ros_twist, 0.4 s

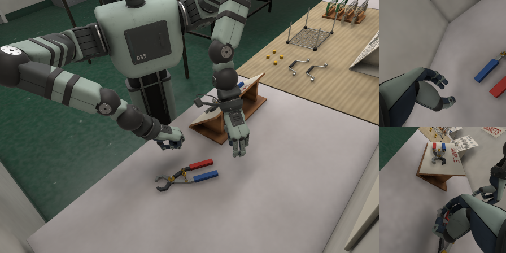R 414 -52 54, 0 -1 -100, 13 99 -1, 3, tips 15 27 90, 16 48 92, 6 36 55, -8 34 50. L 532 100 92, 2 0 -100, -99 13 -2, 29, tips 13 -19 104, 20 -60 105, 5 -60 105, -8 -34 55. Base. Camera 966 -157 675, -69 21 -69, 39 92 -11

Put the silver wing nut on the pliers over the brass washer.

right_twist: {linear: {x: 0.000, y: 0.001, z: 0.002}, angular: {x: 0.00, y: 0.00, z: 0.00}}
right_gripper: {position: 0.000}
right_thumb: {thumb_x: 0.000, thumb_y: 0.000, thumb_z: 0.000}
right_index: {index_x: 0.000, index_y: 0.000, index_z: 0.000}
right_middle: {middle_x: 0.000, middle_y: 0.002, middle_z: -0.005}
right_ring: {ring_x: 0.000, ring_y: 0.003, ring_z: -0.006}
left_twist: {linear: {x: 0.000, y: 0.000, z: 0.000}, angular: {x: 0.00, y: 0.00, z: 0.00}}
left_gripper: {position: 0.033}
left_thumb: {thumb_x: -0.001, thumb_y: 0.008, thumb_z: 0.002}
left_index: {index_x: -0.002, index_y: -0.010, index_z: 0.005}
left_middle: {middle_x: 0.002, middle_y: -0.005, middle_z: 0.002}
left_ring: {ring_x: 0.000, ring_y: 0.002, ring_z: 0.004}
cmd_vel: {linear: {x: 0.000, y: 0.000}, angular: {z: 0.000}}
